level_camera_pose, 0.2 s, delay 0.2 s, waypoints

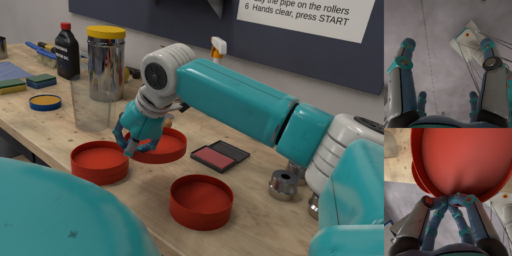R -90 317 560, -33 87 36, -10 35 -93, 1, tips 0 -6 122, 9 0 121, 0 8 122, -7 0 122. L -327 196 334, 0 100 0, 100 0 9, 126, tips 0 73 123, 73 0 123, 0 -73 123, -73 0 123. Camera 1348, 5 42 90, 99 -11 0
R477579390467587536490535407001t500500500i500500500m500500500r500500500 L418549334500600500600500509126t500500500i500500500m500500500r500500500

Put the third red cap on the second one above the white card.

R465579395464587534498535406000t500519485i477499483m499474479r527499479
